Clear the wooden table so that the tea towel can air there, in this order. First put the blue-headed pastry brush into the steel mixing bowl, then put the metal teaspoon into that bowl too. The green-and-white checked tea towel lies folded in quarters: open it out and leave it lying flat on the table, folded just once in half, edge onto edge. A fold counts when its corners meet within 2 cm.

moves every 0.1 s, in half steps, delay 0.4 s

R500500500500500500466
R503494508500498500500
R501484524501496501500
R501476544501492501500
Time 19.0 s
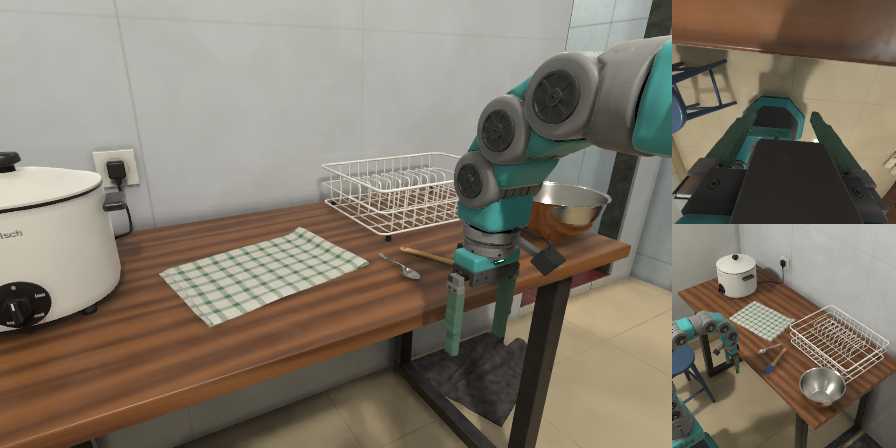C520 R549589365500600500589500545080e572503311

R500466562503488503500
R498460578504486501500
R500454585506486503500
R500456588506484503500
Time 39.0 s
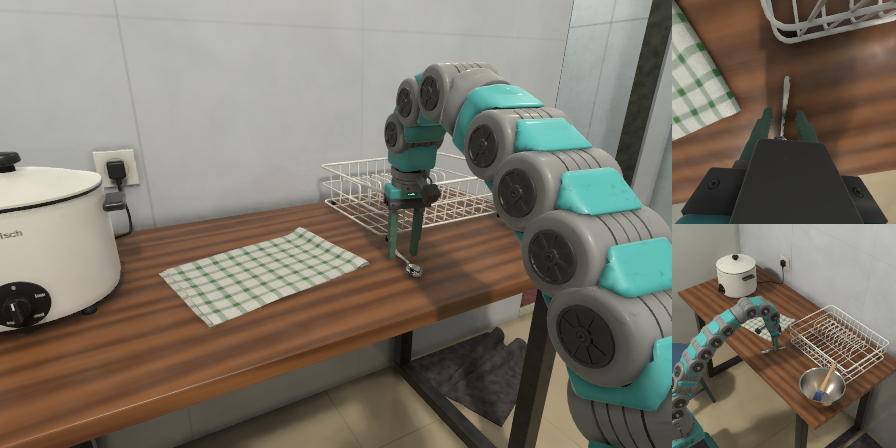C520 R532583425498599510598500518034e552517360

hold
R503498500500500500466
hold
hold
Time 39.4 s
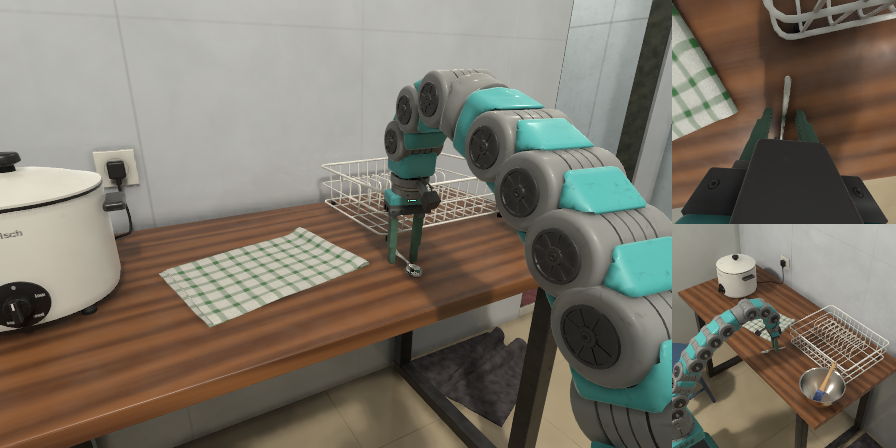C520 R532584425498599511598500519034e552517360

hold
hold
hold
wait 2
R501496499
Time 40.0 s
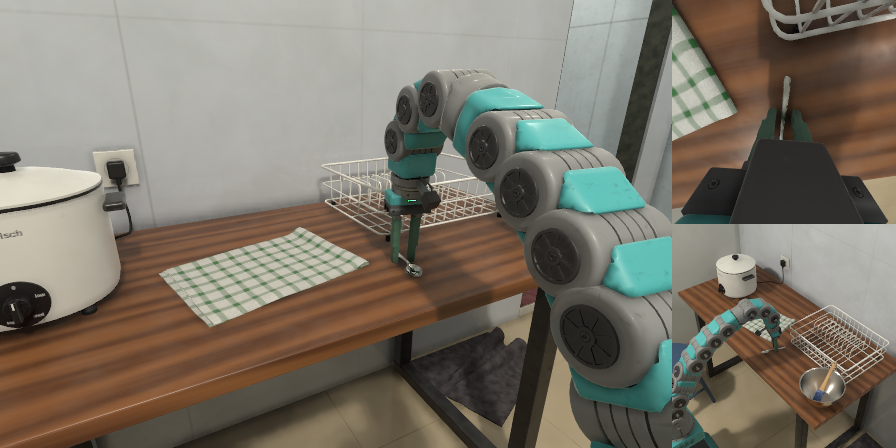C520 R532584425498599510598500519014e552517360

R506478503501500501500
R516460507503500503500
R540448517507498501500
R562444528513494501500
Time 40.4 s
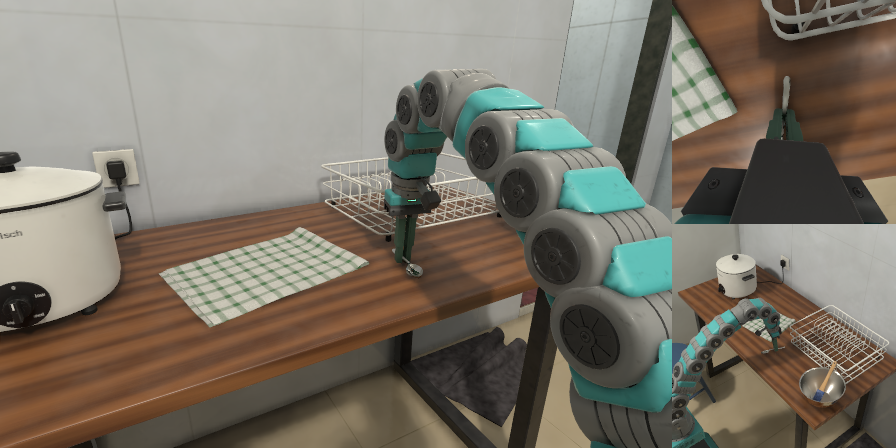C520 R532583425498599511598500519006e552517360

R576448537517494503500
R582450540520494503500
R586448541523494503500
R586448541524494501500
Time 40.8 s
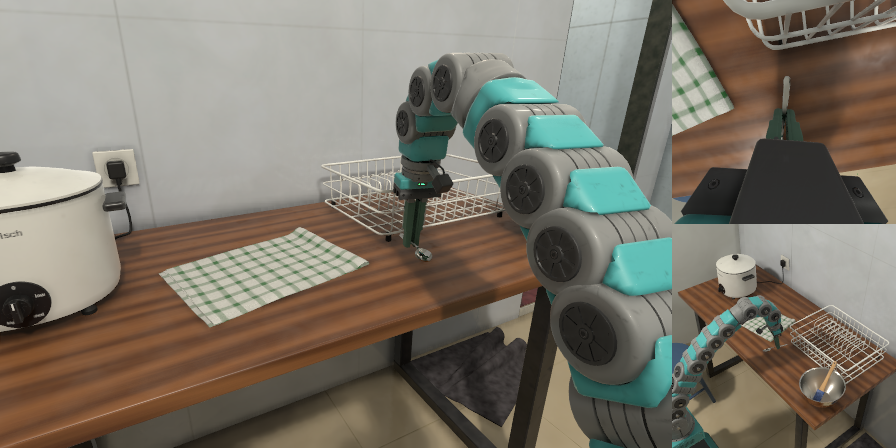C520 R542572430496598517598500521006e558514360

R586450541525494503500
R583450541525494503500
R585448543527494501500
R585450543527494501500
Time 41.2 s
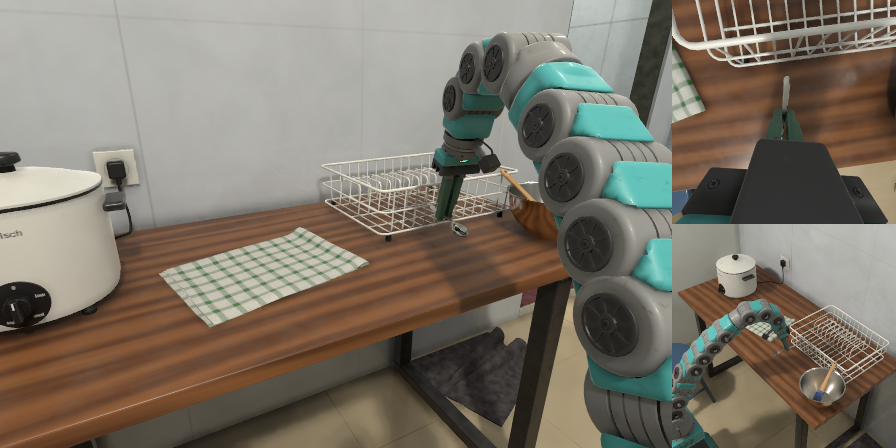C520 R559563438493595531597499525006e570511358

R585452543530494502500
R585452543530492502500
R586454541530492502500
R588460546531492500500
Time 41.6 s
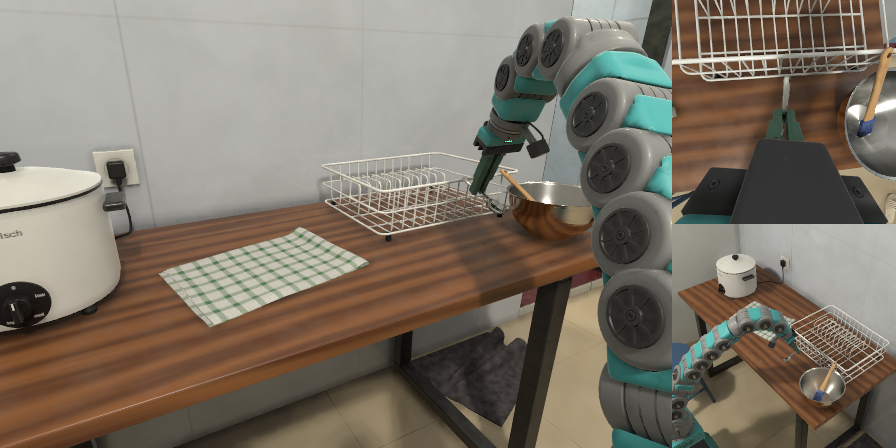C520 R577551447489587548595495530006e583510356

R589464544528492500500
R589474544525492500500
R589494544523494500500
R588518543518494501500
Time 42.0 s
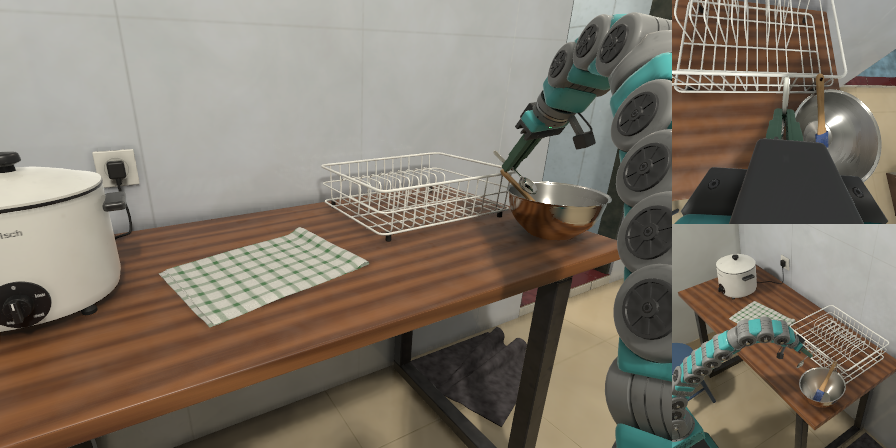C520 R599541458484573566593488535006e596513356

R576538537510494504500
R564556530501494507500
R542554517497496506500
R524540507497498503500
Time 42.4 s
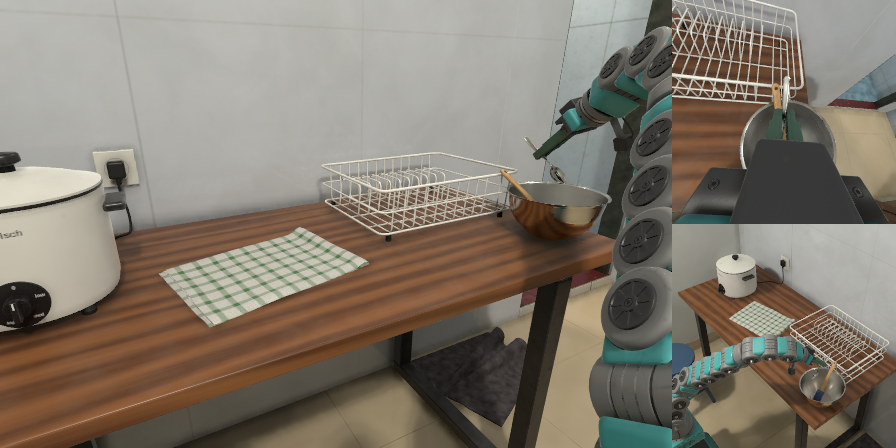C520 R619542467480563575591484538006e608524365

R506522503
R503508500
hold
hold
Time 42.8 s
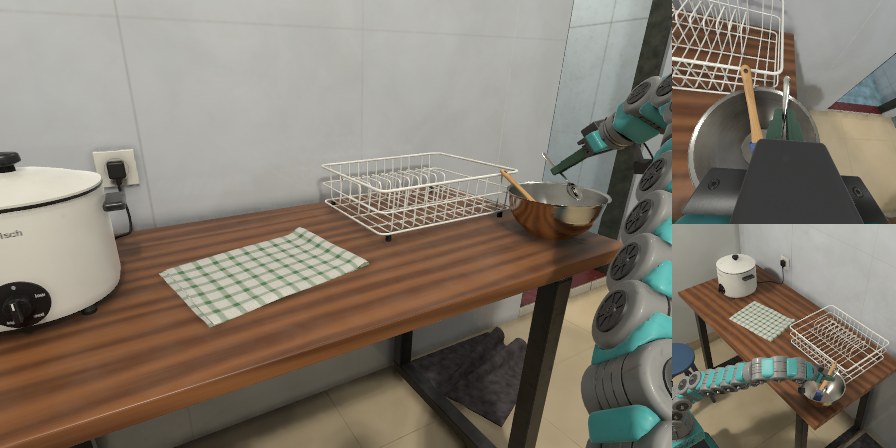C520 R627551470476564573591488540006e617535372

hold
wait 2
R497498497
hold
R497496497
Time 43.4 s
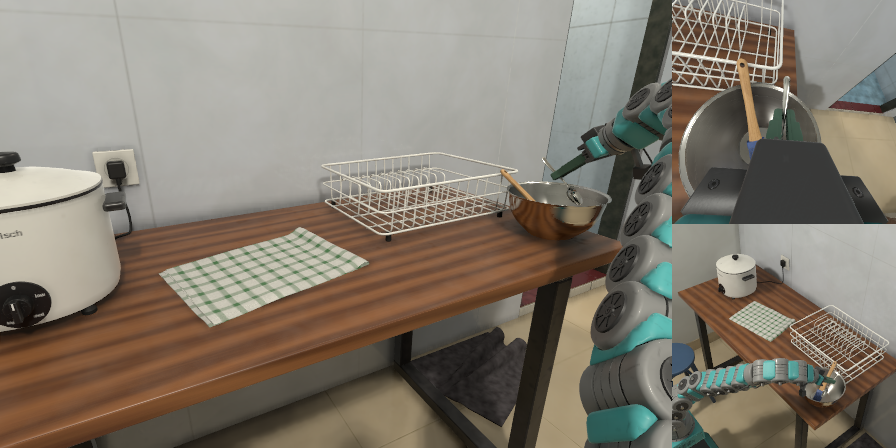C520 R628553471476564573591488540006e617535373

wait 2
R499514493496500501500
R499530490492500503500
R497536492490500501500
R497534492490500501500
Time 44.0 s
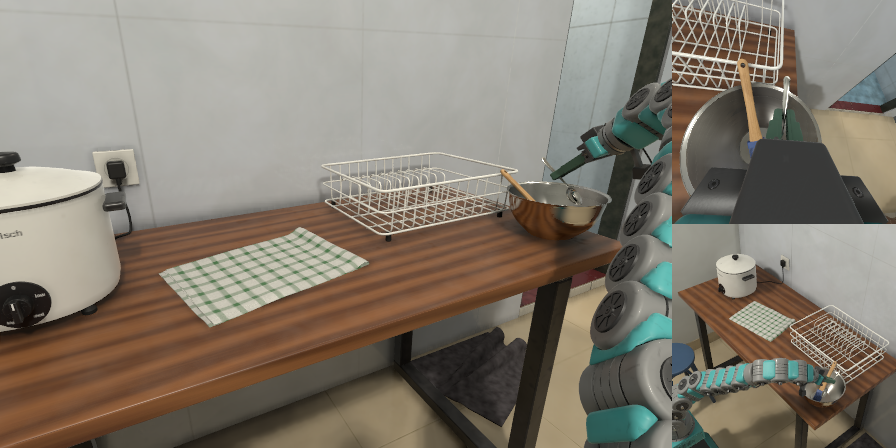C520 R627553471476564573591488540006e617535372

R499530493493500501500
R500528494494500503500
R499526496496500501500
R499520496497500500500
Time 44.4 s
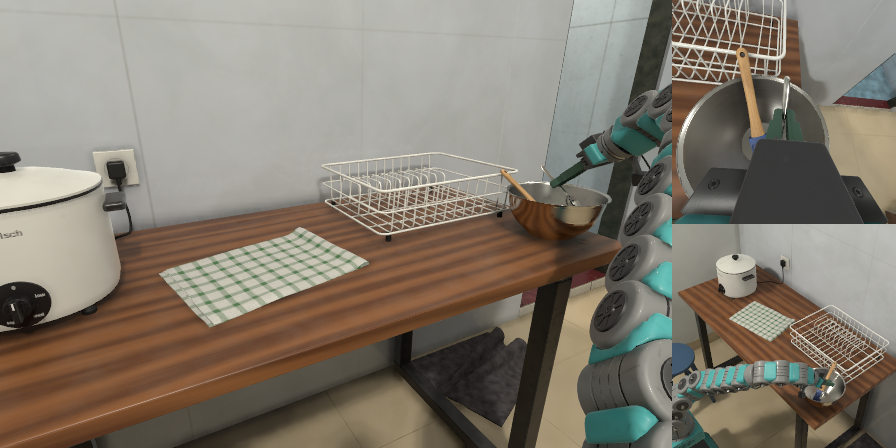C520 R627559469475568569591491541006e617536373

R499508496
hold
hold
hold
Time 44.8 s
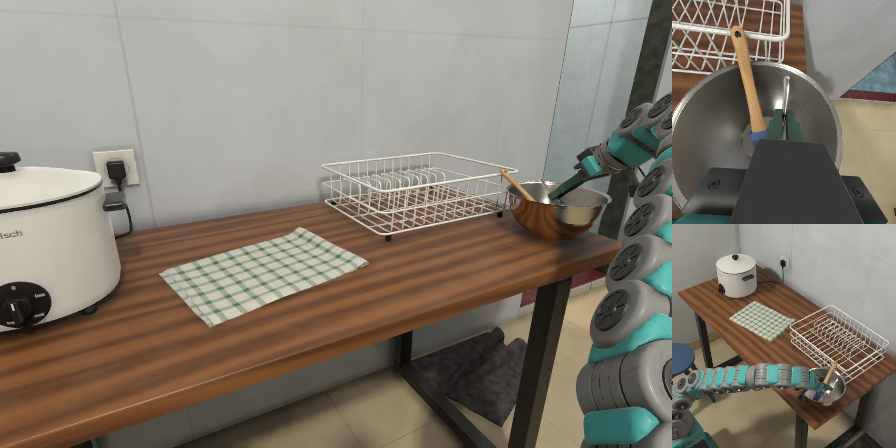C520 R627567469474570566591495541006e617537372

R499496499500500500514
hold
hold
hold
